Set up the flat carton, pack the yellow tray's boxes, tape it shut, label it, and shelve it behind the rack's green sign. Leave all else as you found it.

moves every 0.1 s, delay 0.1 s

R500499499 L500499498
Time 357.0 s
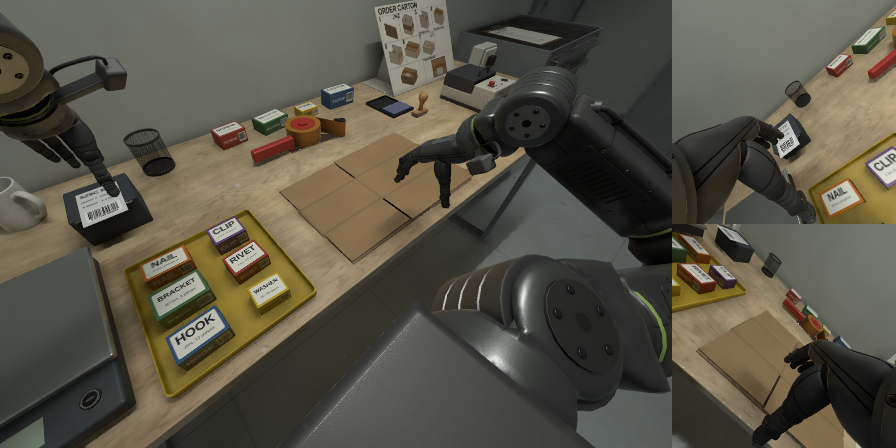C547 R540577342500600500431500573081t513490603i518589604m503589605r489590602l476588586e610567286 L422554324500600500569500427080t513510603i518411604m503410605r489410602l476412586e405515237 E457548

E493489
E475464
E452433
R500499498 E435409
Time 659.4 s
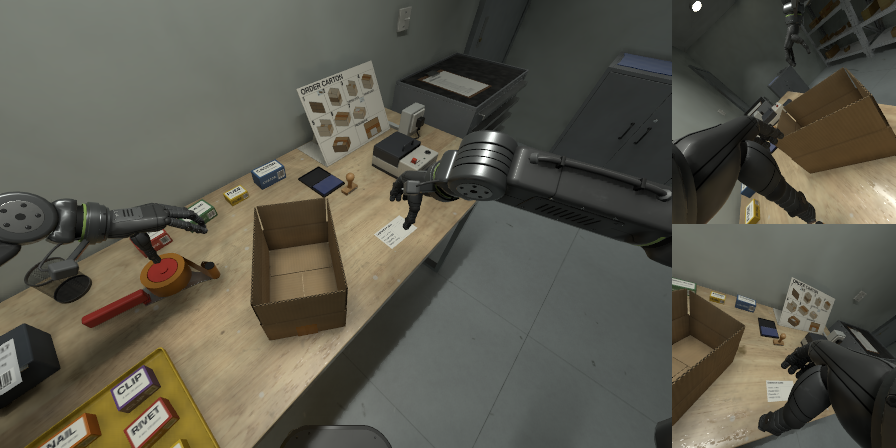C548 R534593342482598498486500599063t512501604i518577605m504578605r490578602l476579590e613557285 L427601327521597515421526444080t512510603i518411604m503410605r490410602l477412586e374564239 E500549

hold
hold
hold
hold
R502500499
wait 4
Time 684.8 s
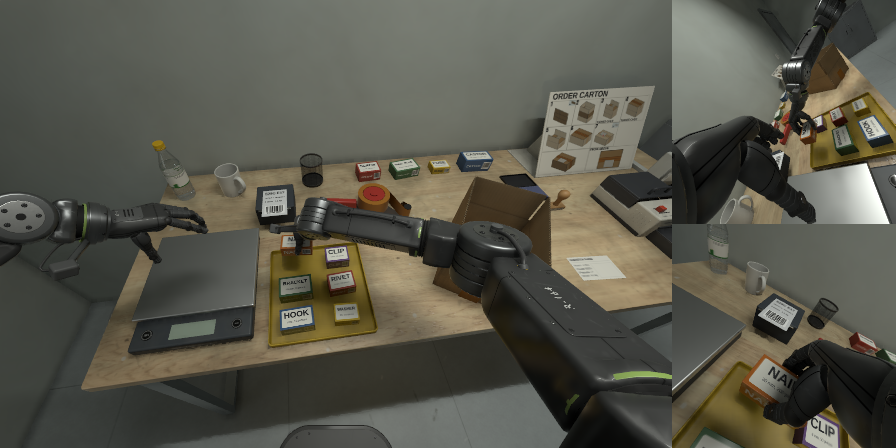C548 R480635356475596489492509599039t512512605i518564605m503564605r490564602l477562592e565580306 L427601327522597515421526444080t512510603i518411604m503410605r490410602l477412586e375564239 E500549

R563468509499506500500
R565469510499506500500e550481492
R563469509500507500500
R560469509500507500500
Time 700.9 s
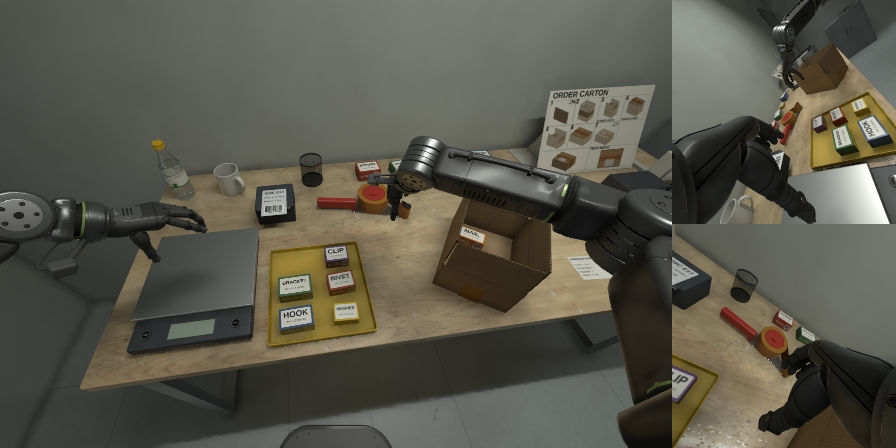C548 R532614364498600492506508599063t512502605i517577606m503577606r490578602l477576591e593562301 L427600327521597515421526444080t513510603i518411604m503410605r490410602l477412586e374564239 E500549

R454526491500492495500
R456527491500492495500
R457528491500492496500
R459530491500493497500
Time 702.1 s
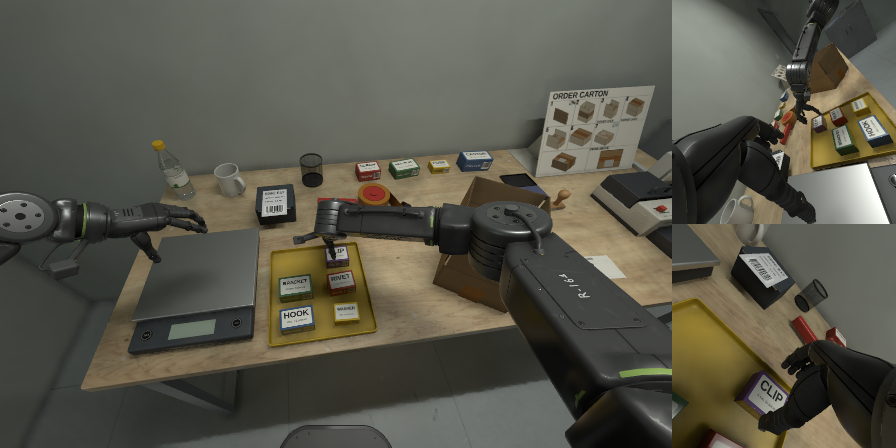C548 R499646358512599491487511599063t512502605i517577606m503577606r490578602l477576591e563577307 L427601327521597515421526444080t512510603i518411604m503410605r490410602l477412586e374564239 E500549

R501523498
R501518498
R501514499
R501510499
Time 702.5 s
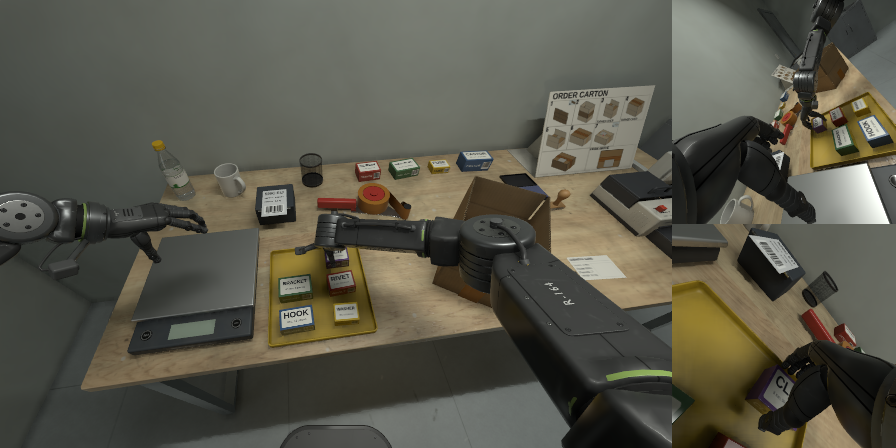C548 R499654358512599491487510599063t512502605i517577606m503577606r490578602l477576591e561581306 L427601327521597515421526444080t512510603i518411604m503410605r490410602l477412586e374564239 E500549

R501506499
R501503499
hold
hold
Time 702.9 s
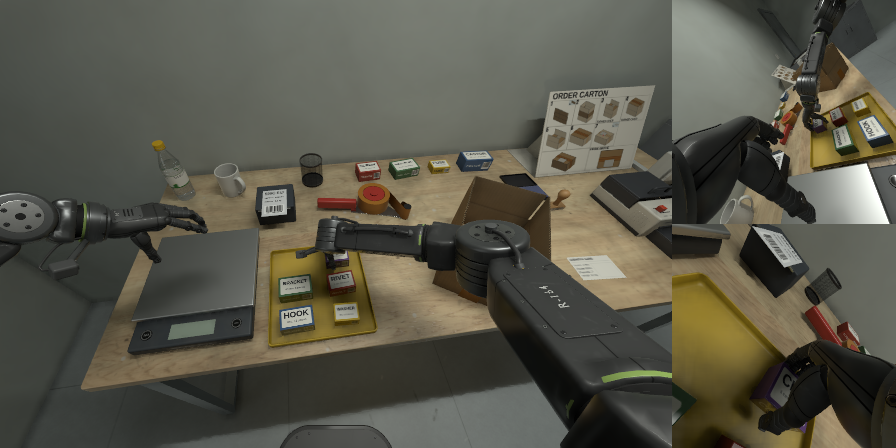C548 R499656358512599491487510599063t512502605i517577606m503577606r490578602l477576591e560582306 L427601327521597515421526444080t512510603i518411604m503410605r490410602l477412586e374564239 E500549

hold
hold
hold
hold
R502499499
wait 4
Rt500503500i500498500m500496500r500496500l500496500
Rt500504500i500496500r500495500l500495500
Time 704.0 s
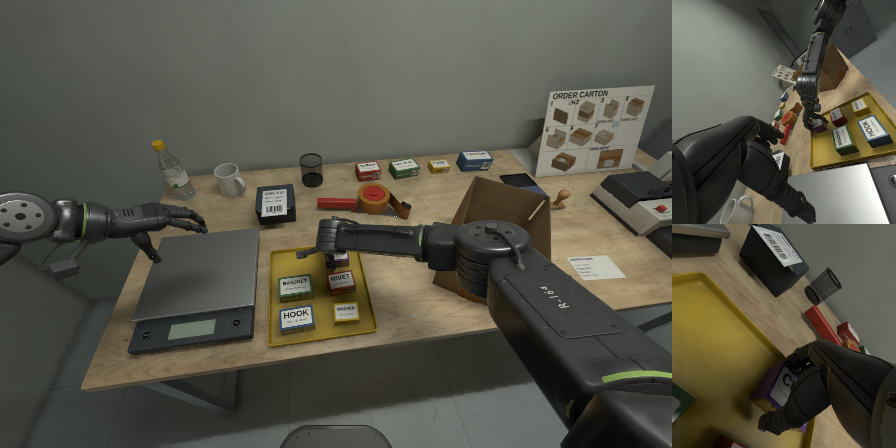C548 R499656358512599491487510599063t512502605i517577606m503577606r490578602l477575591e560582306 L427601327521597515421526444080t513510603i518411604m503410605r490410602l477412586e374564239 E500549

Rm500495500r500495500l500496500
Rt500504500i500496500m500495500r500495500l499500499
Rt500504500i500497500m500495500r500495500l499502498
Rt500504500i500496500m500494500r500495500
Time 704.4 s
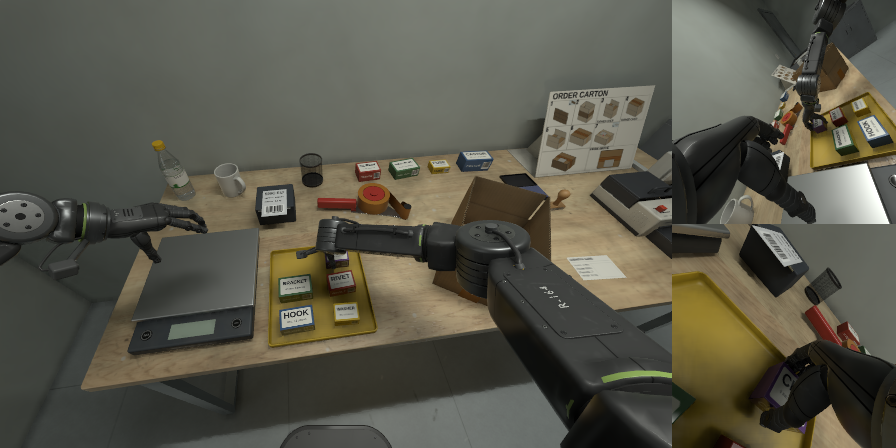C548 R499656358512599491487510599053t512506605i517573606m503571606r490571602l478568593e560582306 L427601327521597515421526444080t513510603i518411604m503410605r490410602l477412586e374564239 E500549

Rt500504500i500496500m500494500r500495500l499507498
Rt500499500i500496500m500499500r500495500
Ri500496500m500500499r500495500
Ri500495500r499500500
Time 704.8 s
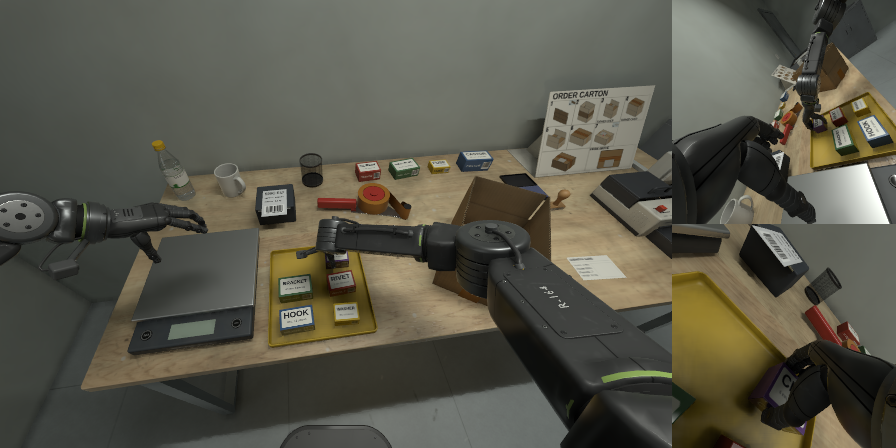C548 R499656358512599491487510599049t513507605i517568606m503568606r490566602l477575591e560582306 L427601327521597515421526444080t513510603i518411604m503410605r490410602l477412586e374564239 E500549

Rr500501500
Ri500499500r500499500l500499500
Rt501515499i500494499m500496500l500498501
Rt502528496i500487498m500493499r500496499l500498501
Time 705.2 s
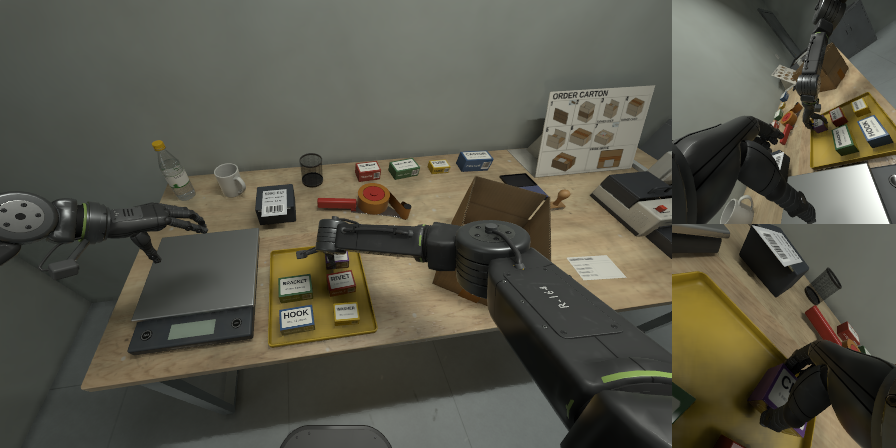C548 R499656358512599491487510599049t512505605i517566606m503568605r489566602l477575591e560582306 L427601327521597515421526444080t513510603i518411604m503410605r490410602l477412586e374564239 E500549

Rt502535492i500482496m500491498r500495499l500498501
hold
Rt502533491i500479495m500489497l501500500
Rr501495499
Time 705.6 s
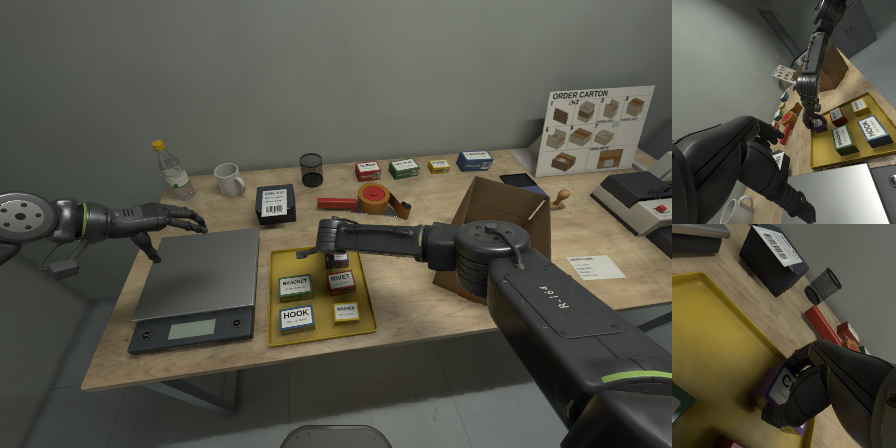C548 R499656358512599491487510599044t514510605i518566605m503566605r489565602l477573592e560582306 L427601327521597515421526444080t512510603i518411604m503410605r490410602l477412586e374564239 E500549

Rl500501500
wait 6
Rt500533492m501490498
hold
hold
hold
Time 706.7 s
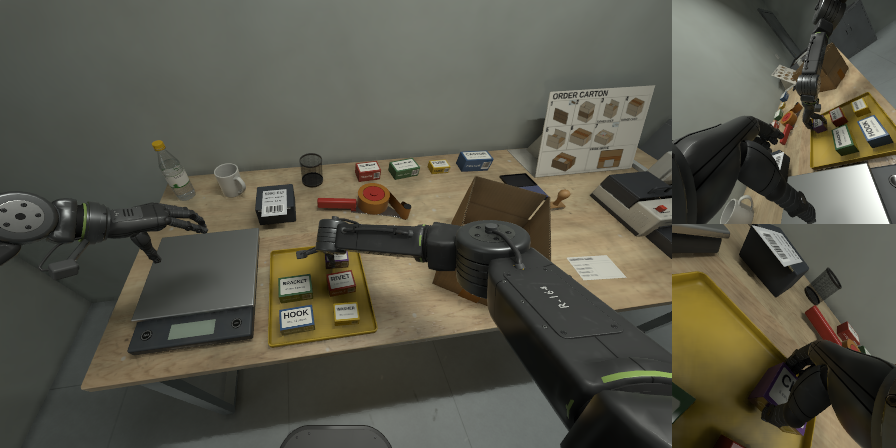C548 R499656358512599491487510599044t513509605i518566605m504566605r490565602l477574592e560582306 L427601327521597515421526444080t513510603i518411604m503410605r490410602l477412586e374564239 E500549

hold
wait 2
R501497500
R501494500
R501488501
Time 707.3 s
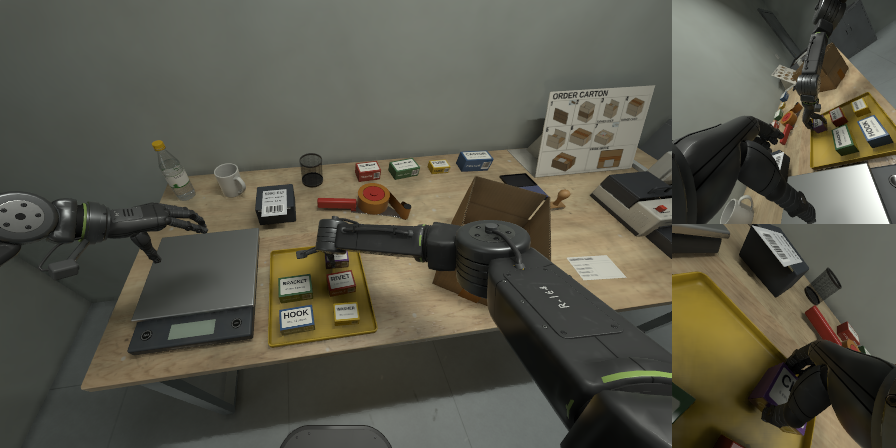C548 R499656358512599491487510599044t513509605i518565605m504566605r490565602l477574592e560581306 L427601327521597515421526444080t513510603i518411604m503410605r490410602l477412586e374564239 E500549

R501481500
R502473499
R502466498
R505461499500501500500
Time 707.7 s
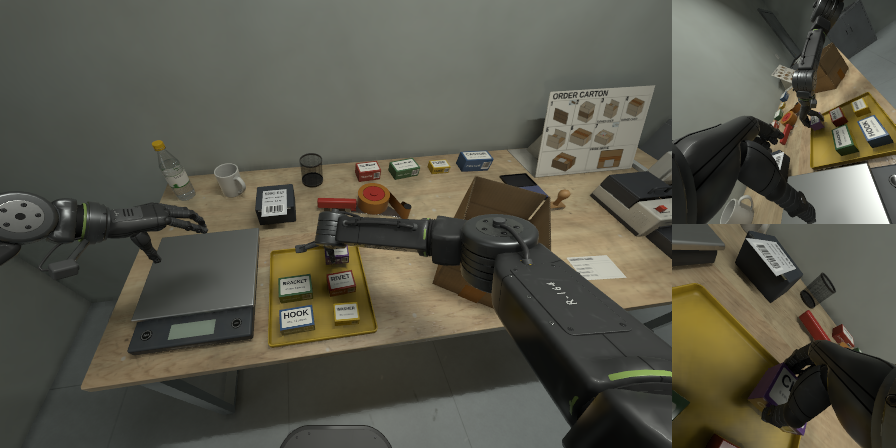C548 R499648358512599491487510599044t513509605i518565605m504565605r490565602l477574592e563578307 L427601327521597515421526444080t512510603i518411604m503410605r490410602l477412586e374564239 E500549

R509460499500503500500
R520461501500505500500e520478504
R531462502500506500500e526471503
R546463504499507500500e536465500
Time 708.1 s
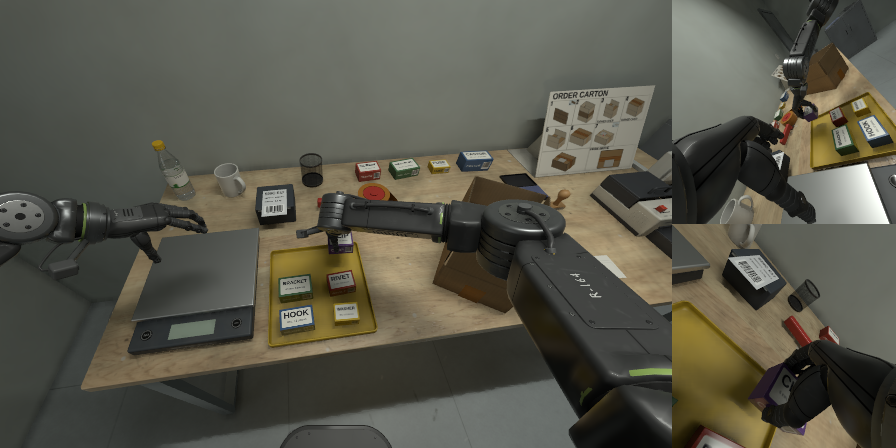C548 R504635359511599491491510599044t513509605i518565605m504565605r490565602l477574592e569571308 L427601327522597515421526444080t513510603i518411604m503410605r490410602l477412586e374564239 E500549

R557463504499507500500e544460496
R564464504499508500500e546461492
R566466504500508500500
R563468504500508500500
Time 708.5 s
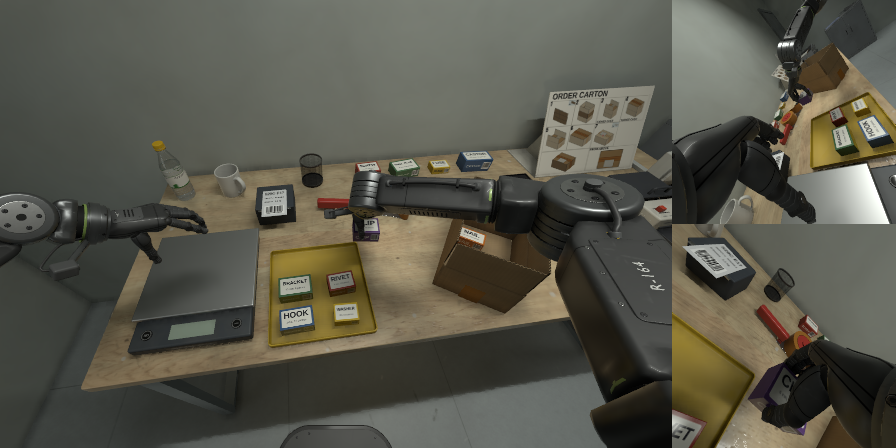C548 R523624360510599490500510600044t513509605i518565605m504565605r490565602l477574592e584559306 L427601327521597515421526444080t512510603i518411604m503410605r490410602l477412586e374564239 E500549

R559470505499508500500e538480483
R556471504499509500500
R555471504499509499500e529474483 Le500500501
R555472504500509499500
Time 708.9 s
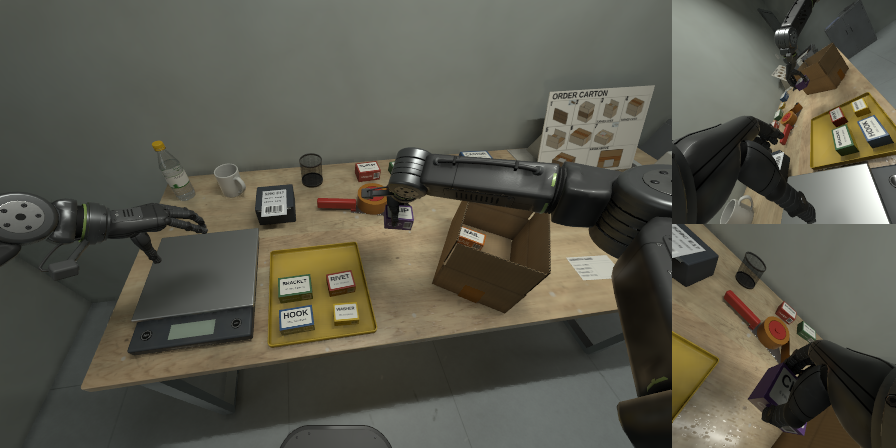C548 R541614362509599489509510599044t513509605i518565605m504565605r490565602l477574592e596552300 L427601327521597515421526444080t513510603i518411604m503410605r490410602l477412586e374564239 E500549

R554473504500509499500t502533491e524478482
R553477504500510500500
R552480504500510500500
R553485504500509500500
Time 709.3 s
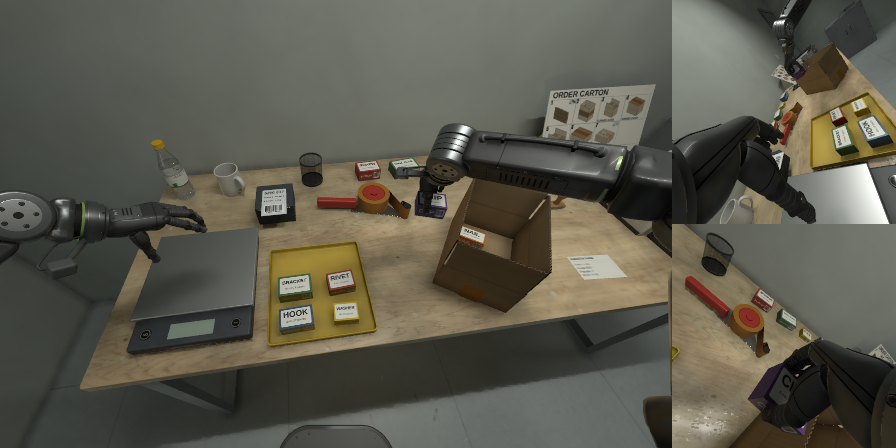C548 R559605364508599488520510597044t513509604i518565605m504565605r490565602l477574592e605546293 L427600327521597515421526444080t512510603i518411604m503410605r490410602l477412586e374564239 E500549

R554489503500508500500
R555493502500507500500e518498483
R555495502500507500500
R554496503500507499500
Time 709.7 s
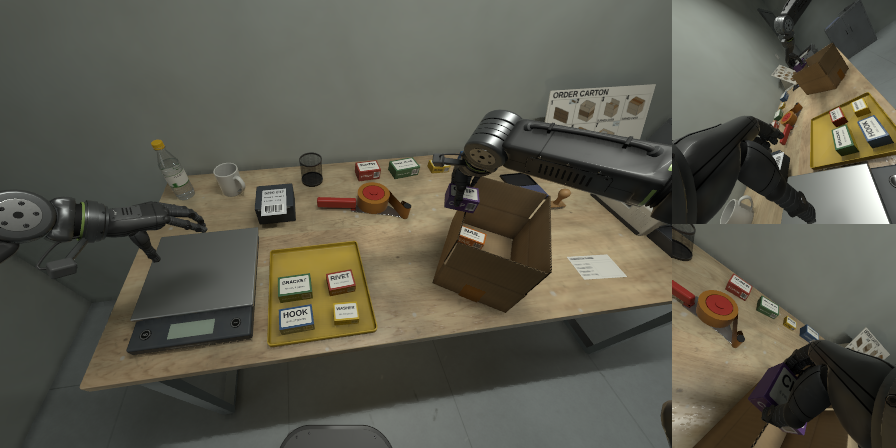C548 R576604365506599487528510595043t513509604i518565605m504565605r490565602l477574592e611546287 L427601327521597515421526444080t512510603i518411604m503410605r490410602l477412586e374564239 E500549

R553496503500507499500
R552496504500507499500
R552497503500507500500
R552498503500507500500
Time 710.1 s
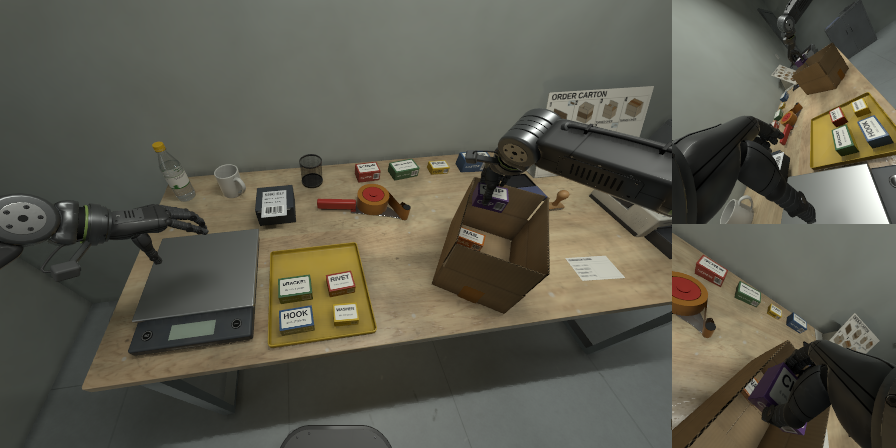C548 R593603367506599486536511593043t513509604i518565605m504565605r490565602l477574592e615548282 L427602327521597515421526444080t512510603i518411604m503410605r490410602l477412586e374564239 E500549

R552498503500507500500e505500493
R552497503500507499500
R550497503501507499500
R542498502501506499500
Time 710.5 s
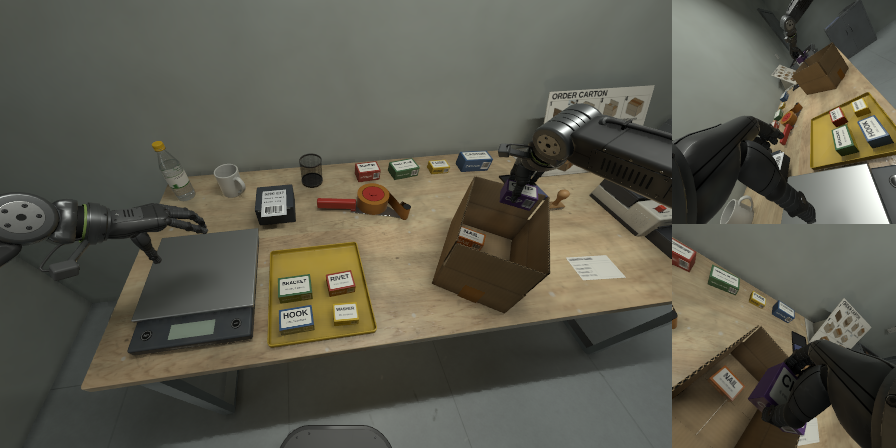C548 R610602368505599486543511590043t513509604i518565605m504565605r490565602l477574592e617547280 L427601327521597515421526444080t513510603i518411604m503410605r490410602l477412586e374564239 E500549

R532500502
R519500501500503500500
R509499500t503533491
hold
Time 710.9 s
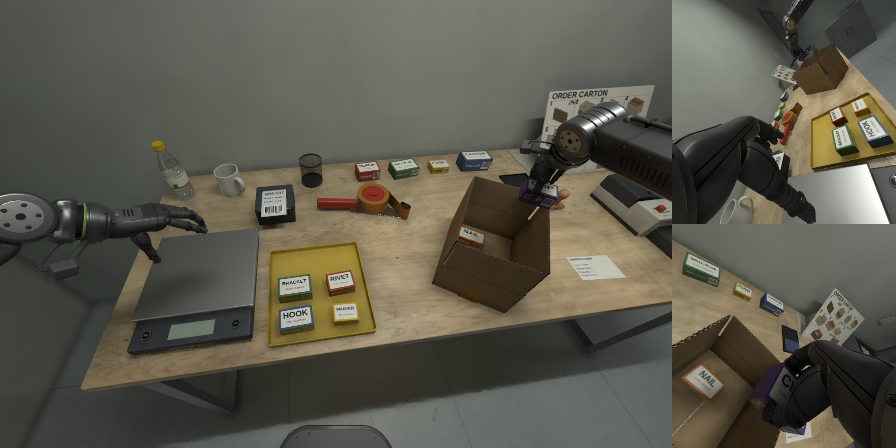C548 R619602369504599486546511588043t513509604i518565605m504565605r490565602l477574592e617548280 L427601327521597515421526444080t512510603i518411604m503410605r490410602l477412586e374564239 E500549

hold
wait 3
R499499499
hold
hold
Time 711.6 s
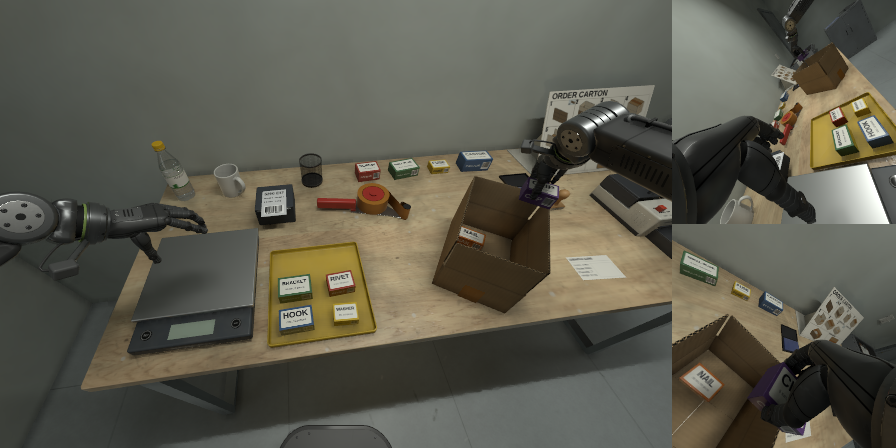C548 R619602369504599486547511588043t514509604i518565605m504565605r490565602l477574592e617548280 L427601327521597515421526444080t513510603i518411604m503410605r490410602l477412586e374564239 E500549

hold
hold
hold
hold
hold
hold
Rt501533491m500489497
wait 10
Rt500533491r500496500
hold
hold
hold
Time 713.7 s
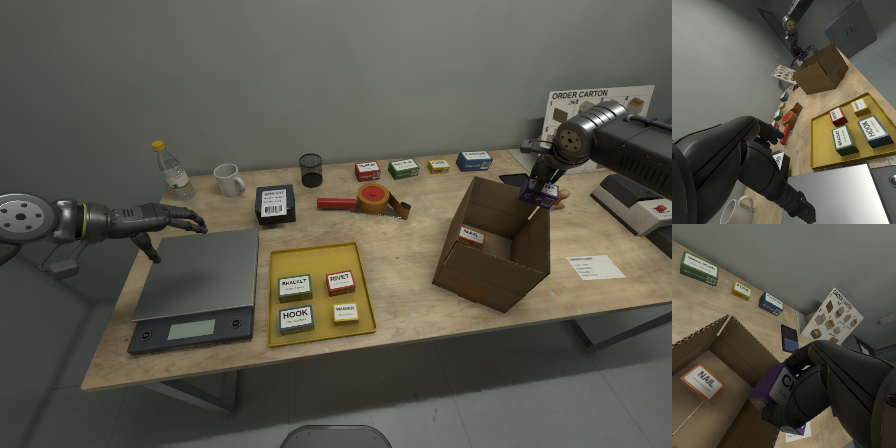C548 R619602369504599486547511588043t513509604i518565605m504565605r490565602l477574592e617548280 L427601327521597515421526444080t512510603i518411604m503410605r490410602l477412586e374564239 E500549

hold
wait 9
R500511498
R500524498
R498541497
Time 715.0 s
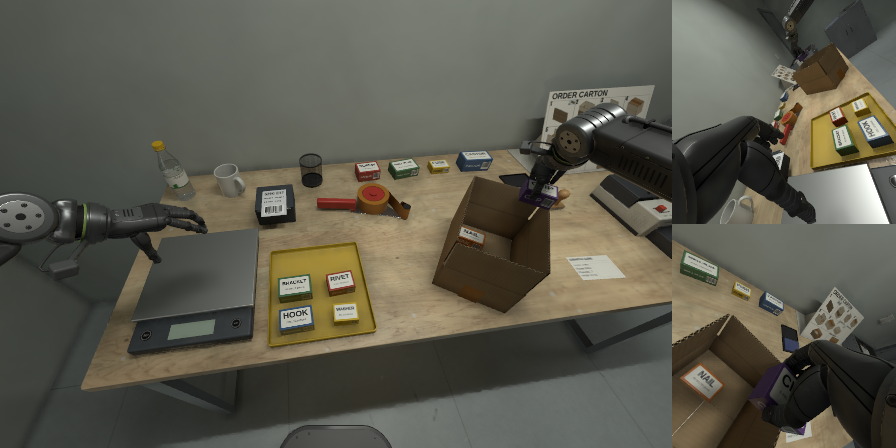C548 R619605369504599486547511588043t513509604i518565605m504565605r490565602l477574592e617549280 L427601327521597515421526444080t513510603i518411604m503410605r490410602l477412586e374564239 E500549

R497551497
R497556497
R499555498
R501552497
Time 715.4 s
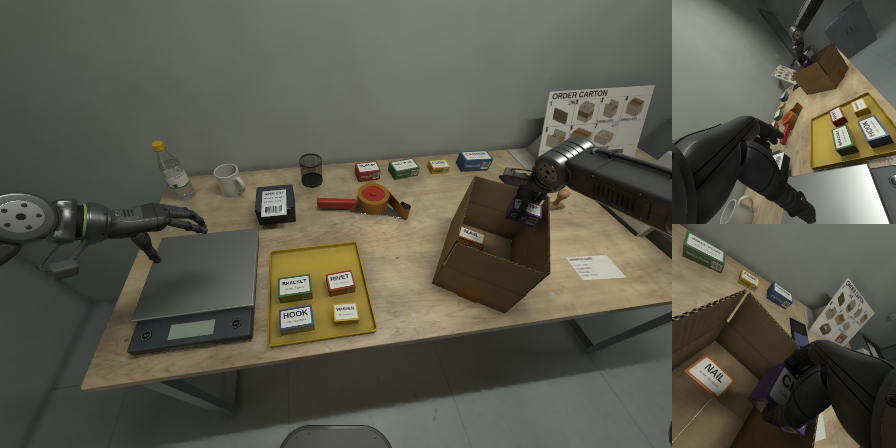C548 R618623369504599485547511588043t513509604i518565605m504565605r490565602l477574592e615556282 L427601327521597515421526444080t513510603i518411604m503410605r490410602l477412586e374564239 E500549

R501548497
R500544498e489518510
R499541499
R499538500t502533492i499480495r500494499
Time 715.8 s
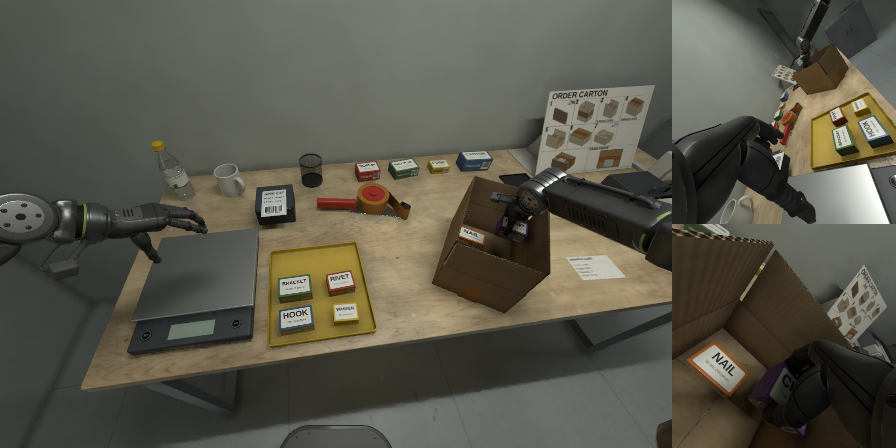C548 R618638369504599485547511588043t513509604i518565605m504565605r490565602l477574592e612562285 L427601327521597515421526444080t513510603i518411604m503410605r490410602l477412586e374564239 E500549

R501536500
R502532499
R501528499
R500522498
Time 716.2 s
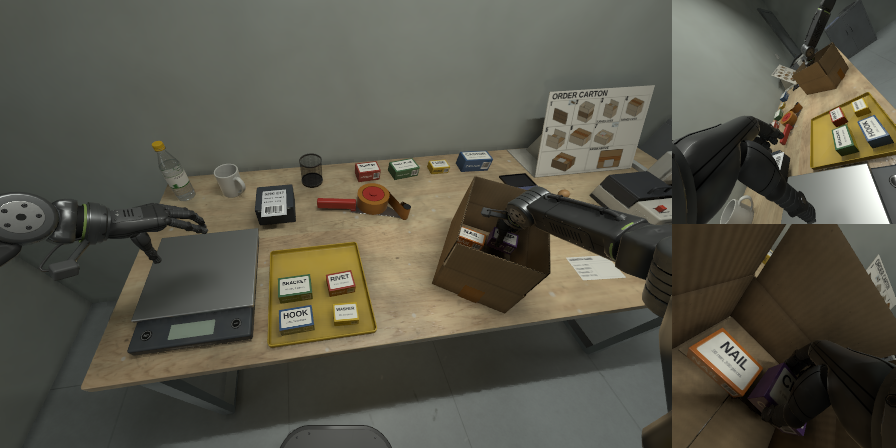C548 R618650369504599485547511588043t513509604i517565605m504565605r489564602l477574592e608568287 L427601327521597515421526444080t512510603i518411604m503410605r490410602l477412586e374564239 E500549

R500517499
R500511499
R500507499
hold
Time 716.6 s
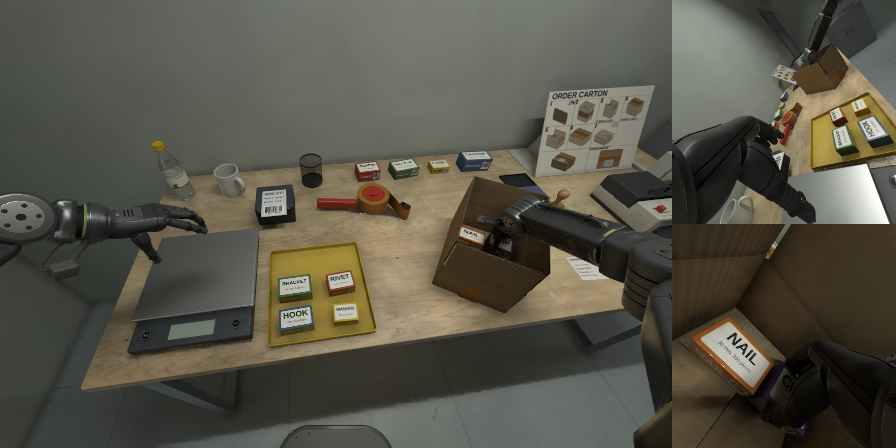C548 R618655369504599486547511588043t513509604i517565605m504565605r489564602l477574592e606571288 L427601327521597515421526444080t513510603i518411604m503410605r490410602l477412586e374564239 E500549

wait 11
Rt500518498i500490499m500495499r500497500
Rt500499500i500499500m500499500r500499500
Ri500501500m500501500r500501500l500501500
Rt500499500i500502500m500502500r500502500l500502499
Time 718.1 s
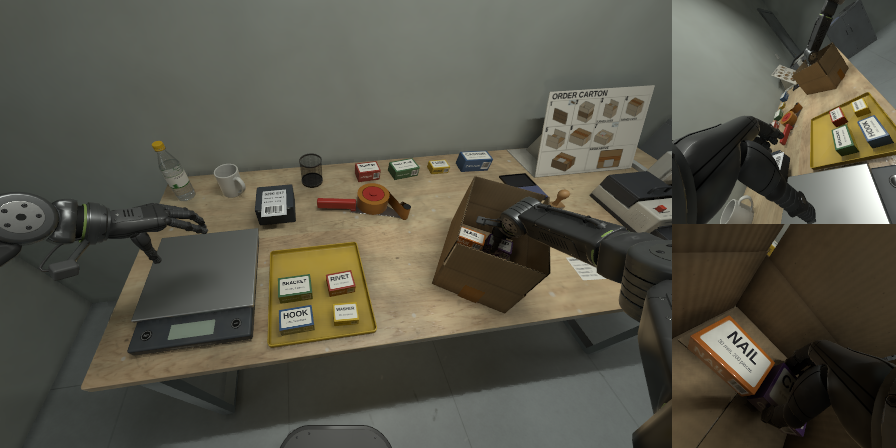C548 R618655369504599486547511588046t513507605i517565605m503565605r489564602l477574592e606572289 L427601327521597515421526444080t512510603i518411604m503410605r490410602l477412586e374564239 E500549

Rt500499500i500503500m500503500r500503500l500503499
Ri500503500m500503500r500503500l500503499
Rt500494500i500508500m500508500r500509500l500506498
Rt500492500i500511500m500511500r500513500l500510496
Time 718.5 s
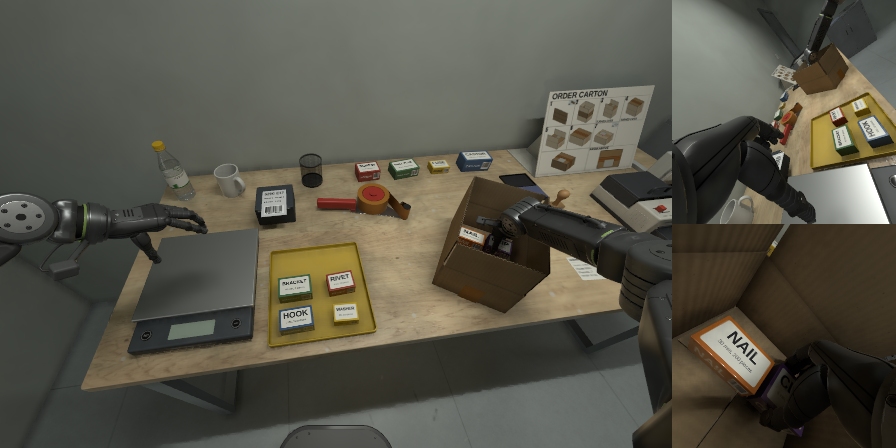C548 R618655369504599486547511588051t513505605i517569605m503568605r489567602l477576591e606572289 L427601327521597515421526444080t513510603i518411604m503410605r490410602l477412586e374564239 E500549

Rt500494500i500509500l500507497
Rt500498500
Rl500501500
Rl500499501
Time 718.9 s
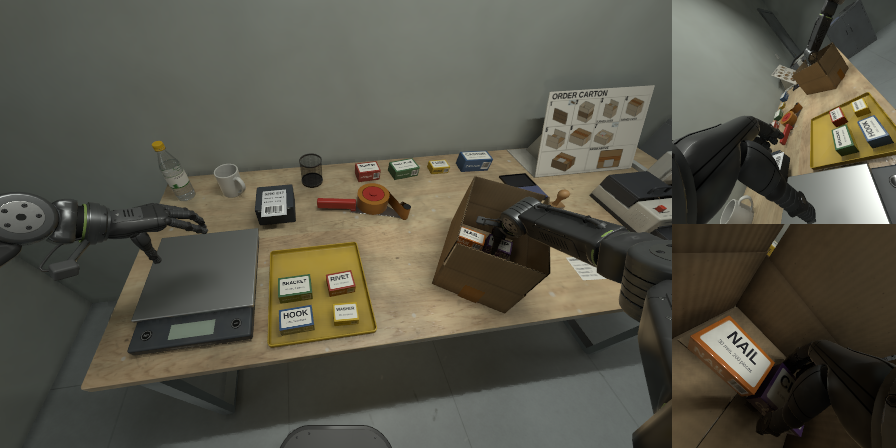C548 R618655369504599486547511588067t513499605i517579606m503579605r489580602l477583588e606572289 L427601327521597515421526444080t512510603i518411604m503410605r490410602l477412586e374564239 E500549

Rl500498501
Rl500497501
Rl500498501
hold
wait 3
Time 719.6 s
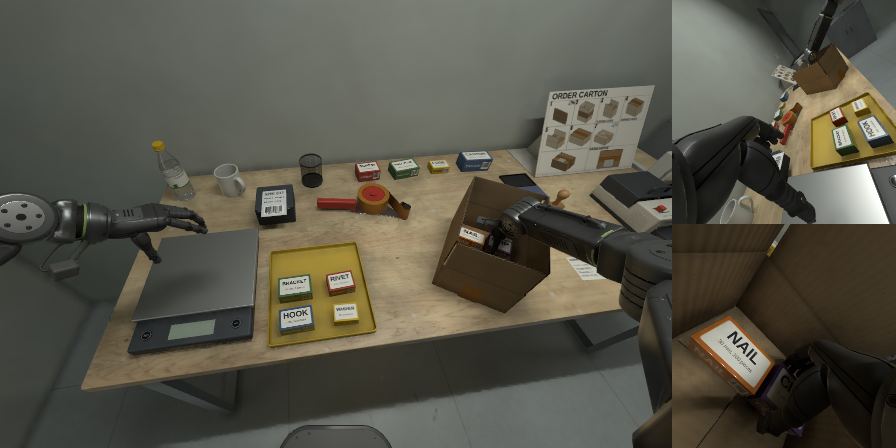C548 R618655369504599486547511588067t513499605i517579606m503579605r489580602l477580590e606572289 L427601327521597515421526444080t512510603i518411604m503410605r490410602l477412586e374564239 E500549

R500497499
R501493499
R502487499
R502481498
R501475498
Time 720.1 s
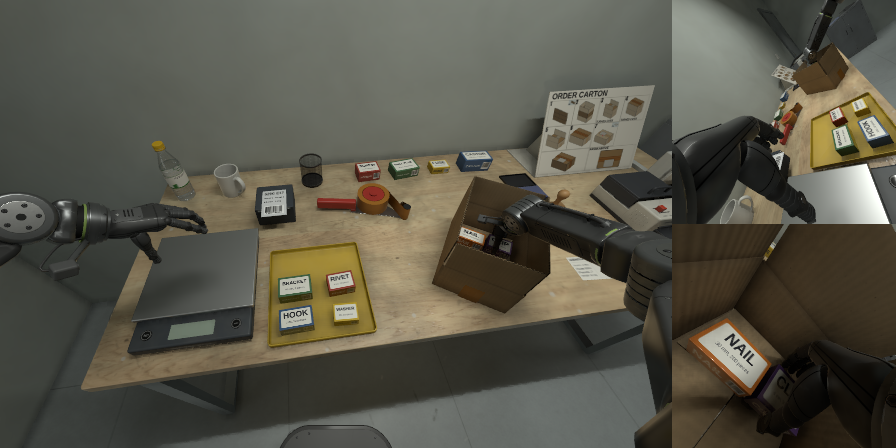C548 R619652369504599486547511588067t513499605i517579605m503579605r489580602l477580590e608570288 L427601327521597515421526444080t513510603i518411604m503410605r490410602l477412586e374564239 E500549

R500468498e511480495
R500460499
R500453499
R500446499
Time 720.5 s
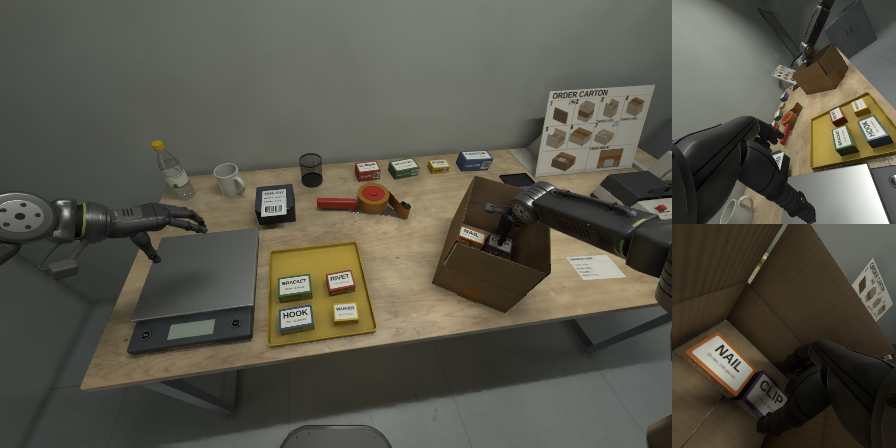C548 R619640369504599486547510588067t513499605i517579605m503579605r489580602l477580590e612562285 L427600327521597515421526444080t512510603i518411604m503410605r490410602l477412586e374564239 E500549

R501440499
R501437498
R500437498e509475491
R499442497
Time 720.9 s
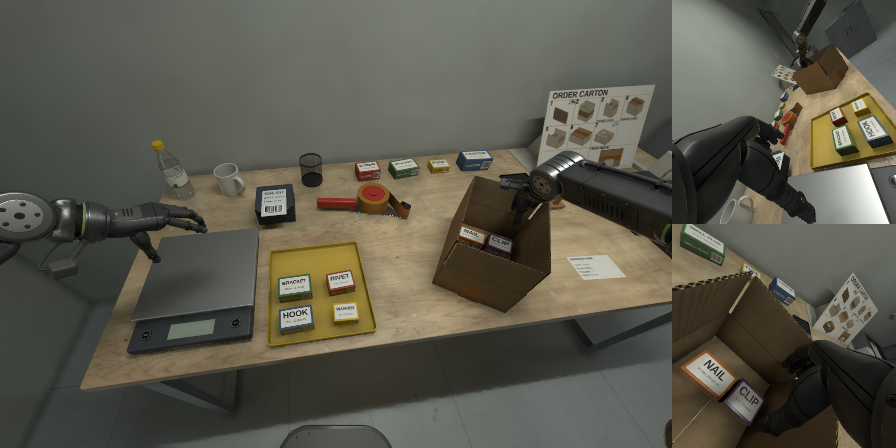C548 R619620369504599486547510588067t513499605i517579605m503579605r489580602l477580590e616554281 L427600327521597515421526444080t513510603i518411604m503410605r490410602l477412586e374564239 E500549

R498455498500499500500
R496470498500498501500
R490482497500496502500
R483490495500495503500
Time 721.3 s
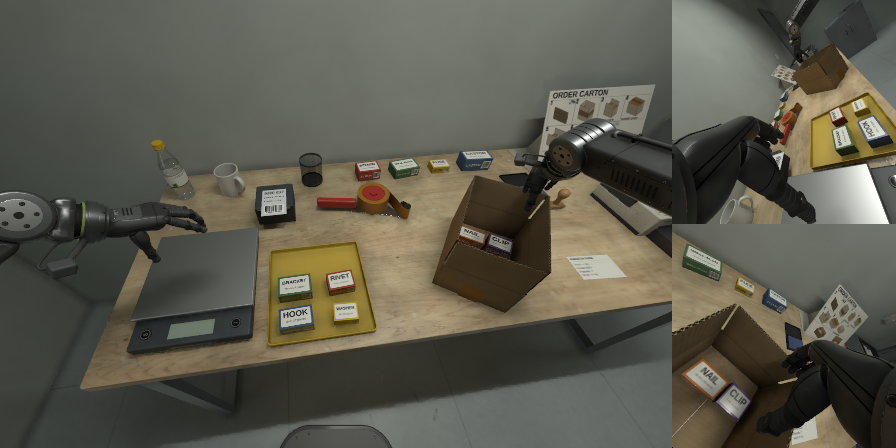C548 R618608368504599486545510589067t513499605i517579605m503579605r489580602l477580590e618550279 L427600327521597515421526444080t513510603i518411604m503410605r490410602l477412586e374564239 E500549

R473495493500494504500
R464498490500494504500
R455498486500494504500e502497497
R447497484500494504500
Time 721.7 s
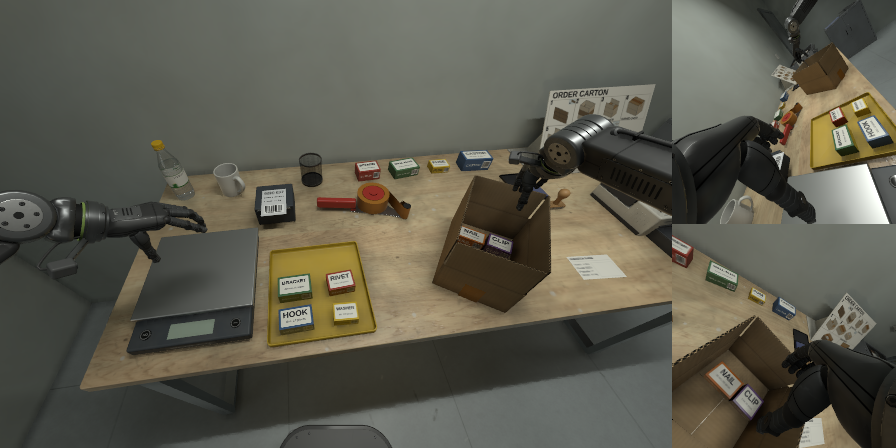C548 R607607366501599487538512592067t513499605i517579605m503579605r489580602l477580590e619549278 L427600327521597515421526444080t513510603i518411604m503410605r490410602l477412586e374564239 E500549

R440497483500494504500
R435498483500494504500
R432498483500493504500e493497510
R431497483500493505500
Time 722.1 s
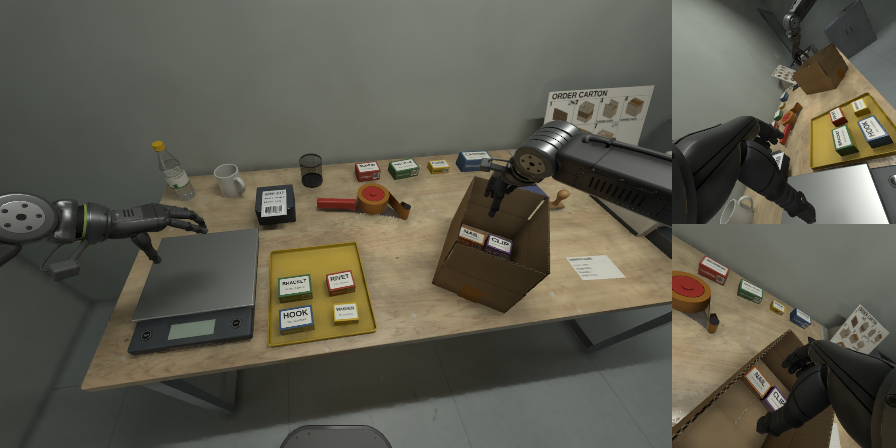C548 R587607361498599487532513594067t513499605i517579605m503579605r489580602l477580590e618549279 L427601327521597515421526444080t512510603i518411604m503410605r490410602l477412586e374564239 E500549

R433497484500493505500
R436497485500494505500
R441499485500494504500
R445501485500494504500e485499518 Le500500502
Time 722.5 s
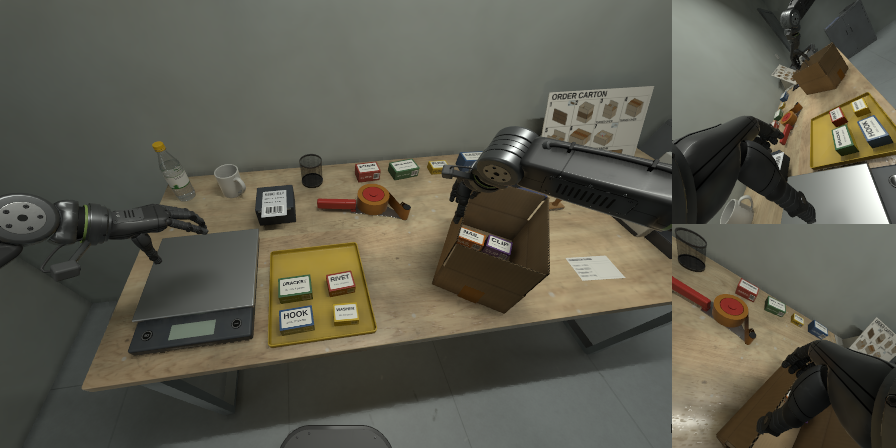C548 R565606356494599487524514596067t513499605i517579605m503579605r489580602l477580590e615550284 L427601327521597515421526444080t512510603i518411604m503410605r490410602l477412586e374564239 E500549

R447503486500493504500
R447505487500493505500
R448508487500493505500
R448509486500493505500
